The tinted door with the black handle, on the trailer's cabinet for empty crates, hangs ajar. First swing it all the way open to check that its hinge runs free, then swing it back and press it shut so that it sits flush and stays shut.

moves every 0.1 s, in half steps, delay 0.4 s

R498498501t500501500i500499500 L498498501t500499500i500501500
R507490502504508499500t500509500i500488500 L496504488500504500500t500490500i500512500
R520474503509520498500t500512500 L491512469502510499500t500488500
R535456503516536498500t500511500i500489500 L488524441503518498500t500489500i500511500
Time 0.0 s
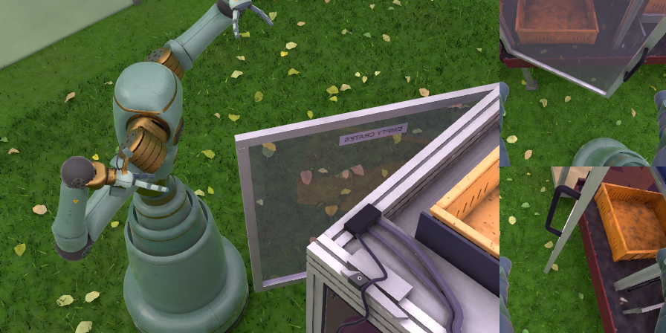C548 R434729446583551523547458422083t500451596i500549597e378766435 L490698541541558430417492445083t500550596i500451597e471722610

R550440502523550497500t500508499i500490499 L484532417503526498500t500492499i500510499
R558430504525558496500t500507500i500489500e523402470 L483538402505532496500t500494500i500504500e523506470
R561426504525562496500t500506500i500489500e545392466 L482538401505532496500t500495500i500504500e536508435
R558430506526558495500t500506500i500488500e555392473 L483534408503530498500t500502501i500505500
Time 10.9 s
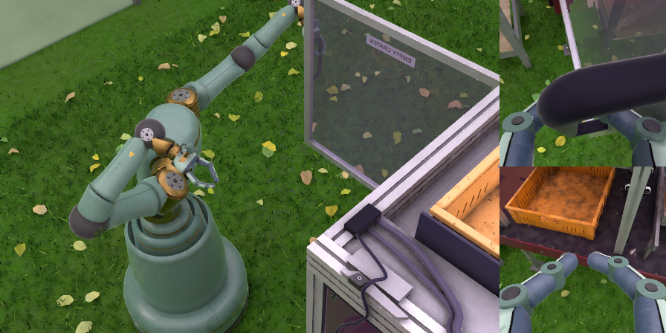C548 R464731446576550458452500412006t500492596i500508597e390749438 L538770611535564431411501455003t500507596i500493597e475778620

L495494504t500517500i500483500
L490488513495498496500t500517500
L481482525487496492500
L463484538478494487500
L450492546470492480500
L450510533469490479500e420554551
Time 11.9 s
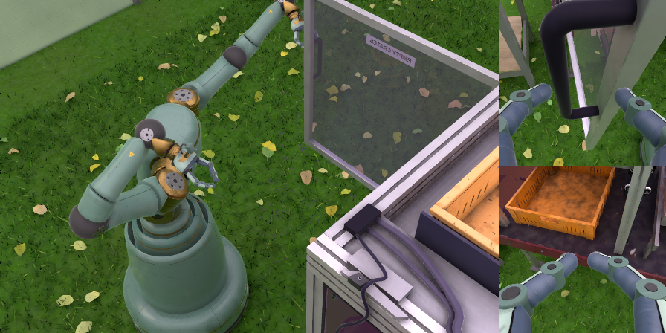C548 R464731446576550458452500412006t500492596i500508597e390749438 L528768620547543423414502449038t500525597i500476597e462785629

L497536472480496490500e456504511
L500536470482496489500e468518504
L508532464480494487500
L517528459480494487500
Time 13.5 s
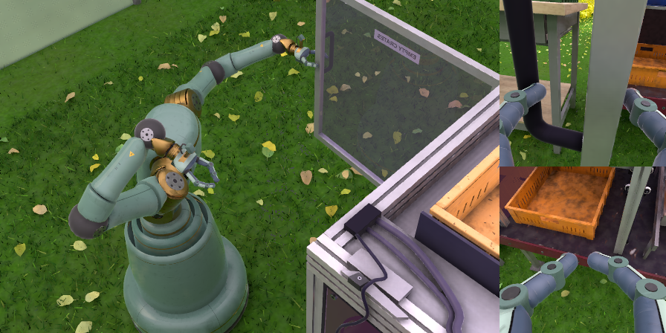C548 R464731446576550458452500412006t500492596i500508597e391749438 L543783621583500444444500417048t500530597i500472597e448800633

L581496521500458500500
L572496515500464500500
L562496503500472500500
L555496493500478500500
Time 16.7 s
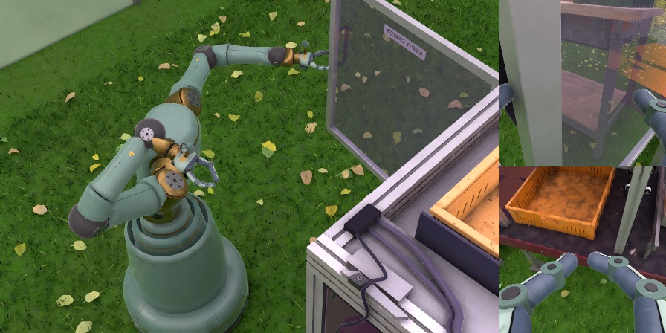C548 R465731446576550458452500412006t500492596i500508597e391749438 L546782616597500476476500403069t500536596i500456595e442787636

L499500488500504500500i500529501e517572479
L499500488i500530501e524582469
Li500531501e531582461
Li500532500e536578452
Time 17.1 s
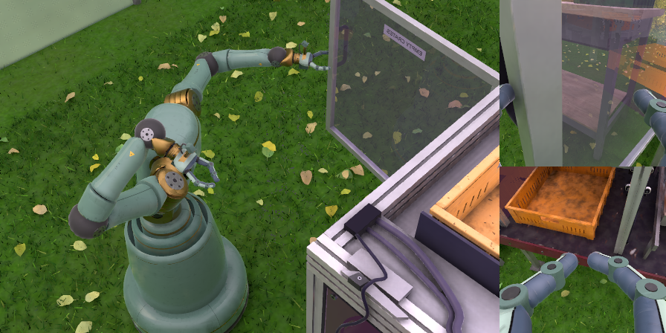C548 R464731446576550458452500412006t500492596i500508597e391749438 L546782616597500476476500403069t500536596i500457595e443796635

L499500488t500501500i500526502e542570446
L489500506501510502500t500498500i500511503e523542465
L477502530501518502500i500506502e498512494
L472528539500520500500i500503501
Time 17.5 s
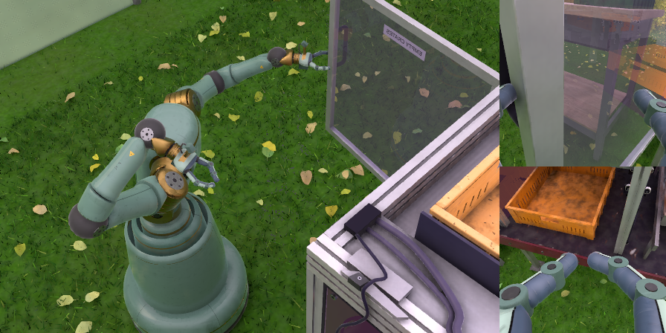C548 R464731446576550458452500412006t500492596i500508596e391749438 L546782616597499476476500403068t500536596i500457595e449813627

L474564532502516499500
L483588518502512499500t500499500
L492594509500510500500t500501500i500504500
L494594505500508500500t500494501i500515500
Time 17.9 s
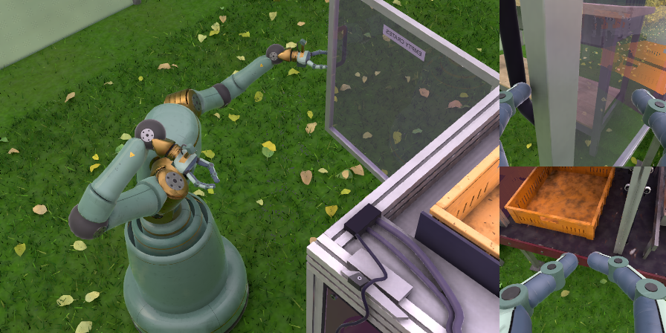C548 R464731446576550458452500412006t500492596i500508596e390749438 L542787621594500466466500406060t500534596i500464597e450819623

L496594501500508500500t500500501i500501500
L504568502500510500500t500490500i500513500
L512528506500514500500t500502500i500496500
L522504509500522500500t500502499
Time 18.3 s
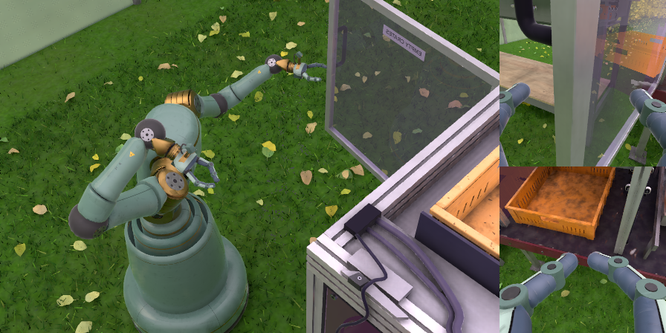C548 R465731446576550458452500412006t500492596i500508597e391749438 L540808623592500460460500408051t500532597i500470597e447828617

L530498510500532500500t500503499i500499499
L534496495502536499500t500499500i500507499
L531496474502536499500t500499500i500500499
L521496474500524500500t500494500i500507500
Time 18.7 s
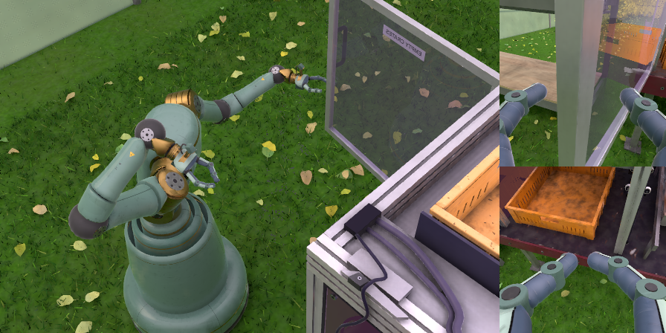C548 R464731446576550458452500412006t500492596i500508597e391749438 L544814625585500448448500415051t500532597i500470597e452828615

Lt500497500i500498500
Lt500498500
hold
L496498498t500498500i500503500
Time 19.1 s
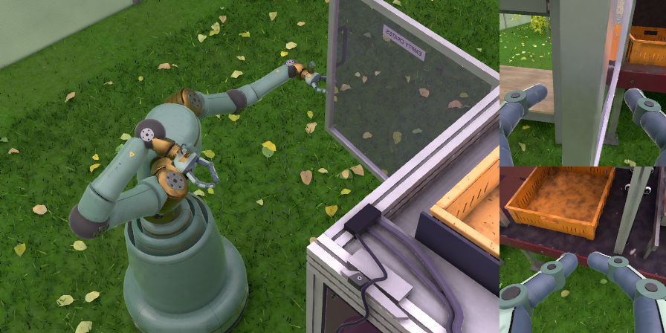C548 R465731446576550458452500412006t500492596i500508596e391749438 L549814621573499431431500427046t500530596i500473596e466818615

L487498492501502502500t500496500i500506500
L472498483505502504500t500499500i500501500
L451496472509510508500t500495499i500507499
L431496459512520513500t500486497i500520495
L414496447514532512500t500478493i500533488
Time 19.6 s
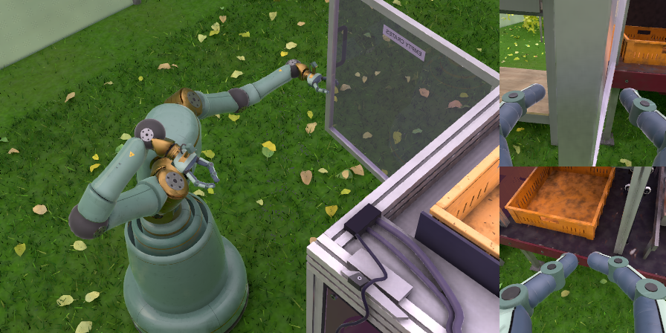C548 R464731446576550458452500412006t500492596i500508597e390749438 L549814620572500431431500428042t500527596i500474597e465818615

L402496437514538509500t500502501i500499501e444520512
L398498429509542506500t500509502i500488502
L399498424505546504500t500510502i500485503
L404498417501548502500t500505501i500492501
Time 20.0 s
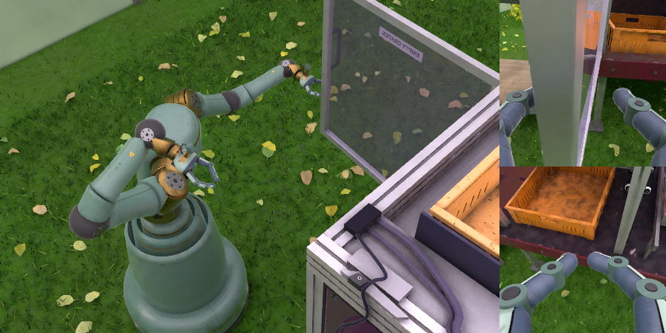C548 R464731446576550458452500412006t500492596i500508597e390749438 L535814612561512422421500438016t500514594i500488594e453823619

L409498411500548500500t500501500i500498500
L414500404500548500500
L420500402500548500500i500503500
L427498397499548498500i500502500
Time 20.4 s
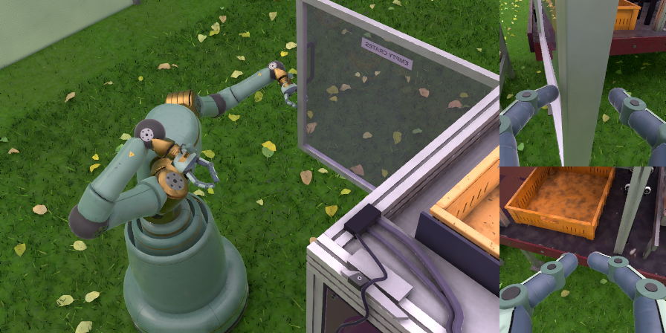C548 R464731446576550458452500412006t500492596i500508597e391749438 L513814595533518407406500467038t500524597i500475597e442828619

L432498394500546500500
L438498389500542500500
L444498387500538500500
L450498382500530500500
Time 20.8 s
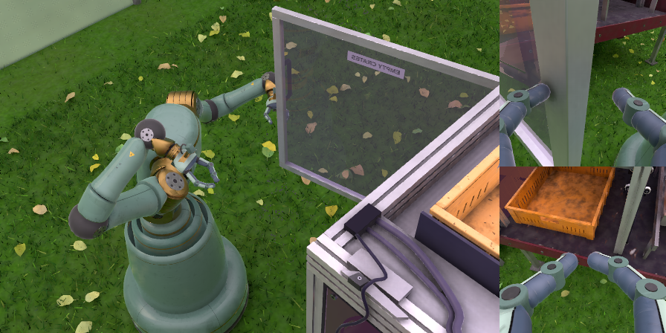C548 R464731446576550458452500412006t500492596i500508597e391749438 L498814577503518402400500497037t500523596i500476597e439832616

L456500380500522500500
L461500379500516500500
L465498378500512500500
L471498376499510498500
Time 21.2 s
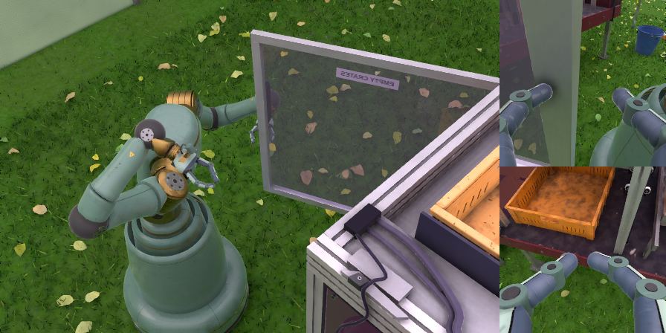C548 R465731446576550458452500412006t500492596i500508597e391749438 L483814549471518406404500529036t500523596i500477597e444837608

L477498374499510498500
L483498375500506500500
L487500374
L493500375500494500500
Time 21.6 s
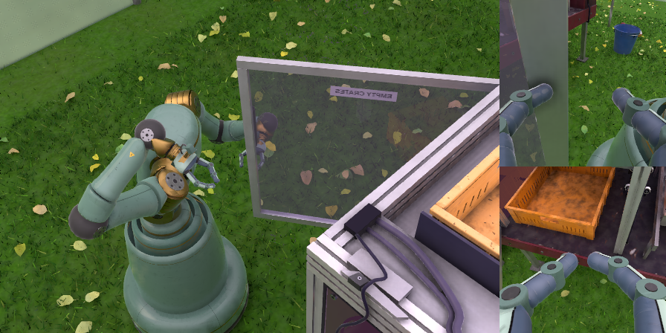C548 R464731446576550458452500412006t500492596i500508597e391749438 L476814526462518409408500538035t500523596i500477597e452842594

L497498374500486500500e512500403
L503498375500482500500e503496402
L505498375500478500500e501488406
L511498376500476500500e498482408
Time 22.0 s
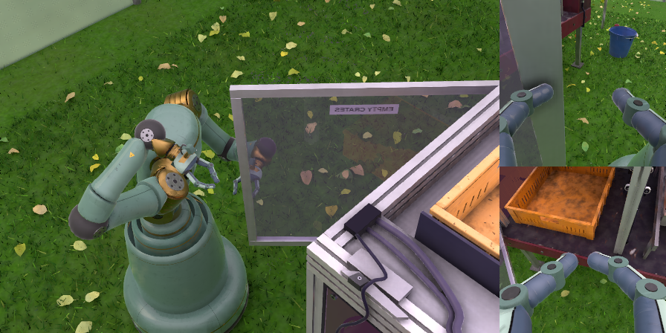C548 R464731446576550458452500412006t500492596i500508597e391749438 L473814499459517410409500541035t500523596i500477597e459843574

L517498377499476498500e511470419
R509500506 L519498390499478498500e532460440
R524500509 L521498406500482500500e543454457
R545500513 L518498428500486500500e539456465
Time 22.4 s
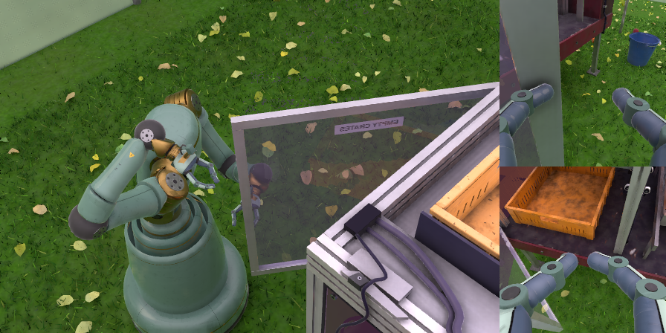C548 R464731446576550458452500412006t500492596i500508597e390749438 L474814471472517406404500528035t500523596i500477597e459841554

R564498512499498498500 L514498449500488500500e527464472
R553498507 L508498471500492500500e515478483
R522498503500498500500 L503498490
hold
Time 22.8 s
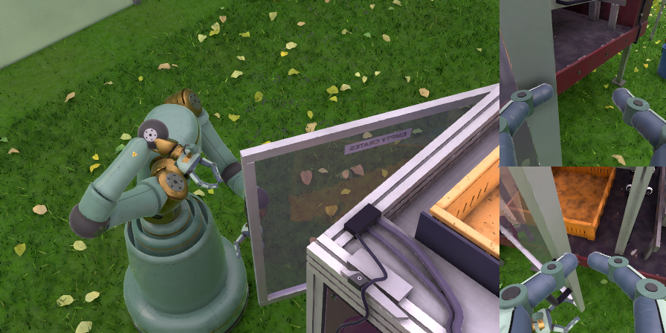C548 R468731447576550458452500412006t500492596i500508597e393745439 L479814448486517403401500514035t500523596i500477597e467832543

R497498502
hold
hold
hold
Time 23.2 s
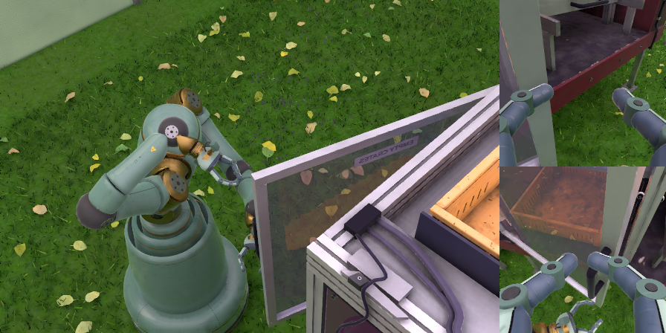C548 R477731448576550459453500412006t500492596i500508597e397742439 L480814442490518402400500510035t500523596i500477597e469829541

L500498503
hold
L500498503
hold
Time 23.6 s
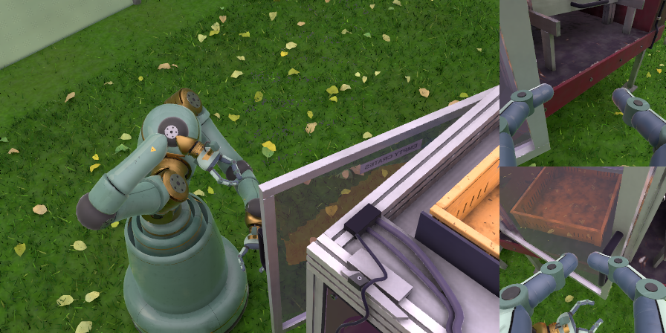C548 R477731448576550459453500412006t500492596i500508597e397742439 L480814442490518402400500510035t500523596i500477597e469829541

hold
R521498494 L491498527500504500500e517500529
R545498480500498500500 L482498556500510500500e527506555
R553498447 L478500587500516500500
R547498414 L474500608500520500500
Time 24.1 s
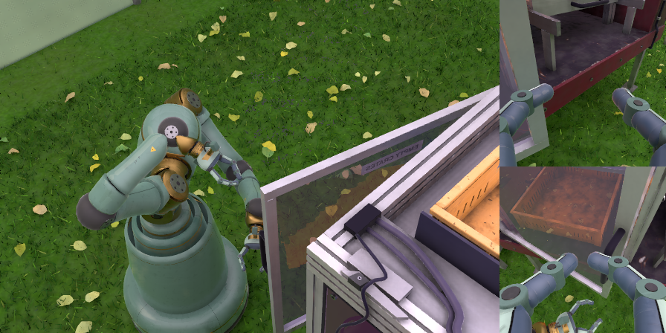C548 R477731448576550459453500412006t500492596i500508597e397742439 L481814442490518402400500510035t500523596i500477597e469829541

R545498398 L475498619500522500500
R547498396 L479498621500524500500
R549498400 L485498609500520500500
R550498401499500498500 L491496590500516500500
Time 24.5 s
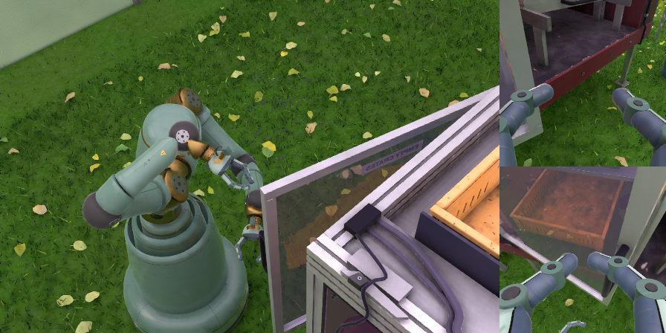C548 R488731436577550460454500411006t500492596i500508597e403742436 L476814459480518404402500520035t500523596i500477597e473832557

R553498407 L494498568500512500500
R553498417 L496498551498510501500
R546498432 L499498528
R540498444
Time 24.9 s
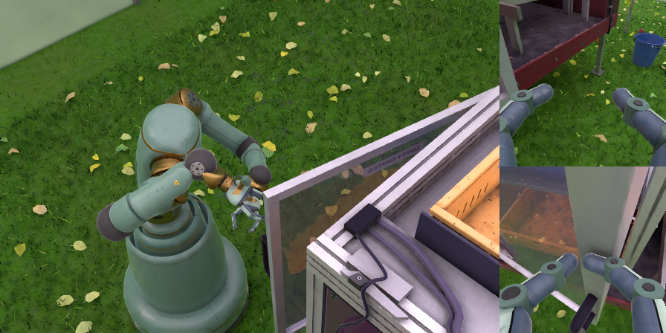C548 R497731417577550460454500411004t500492596i500507596e413745431 L473814480468518407405500533035t500523596i500477597e474833577

R535496453
R529496463
R524498472
R519498478
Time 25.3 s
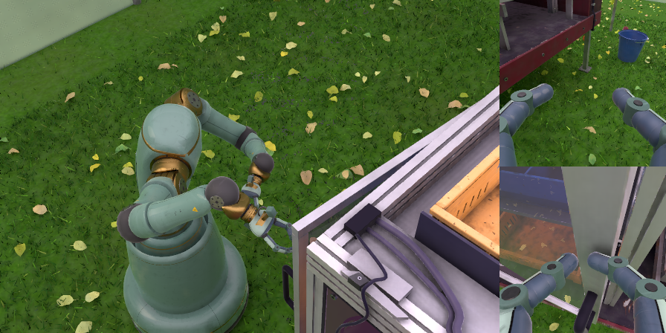C548 R509731398577550460454500411005t500492596i500508596e424743431 L473814489463517409407500538035t500523596i500477597e473833583

R515496483
R512498489
R508498494
Ri500507504
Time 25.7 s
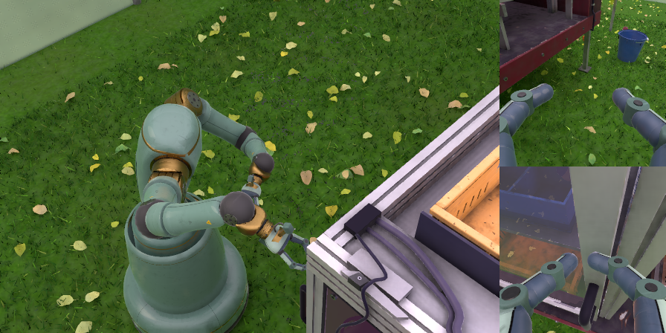C548 R515731391577550460454500411006t500492596i500508596e433742433 L473814489463517409407500538035t500523596i500477597e473833583

Ri500510505
Ri500512506
Ri500513506
Ri500515507
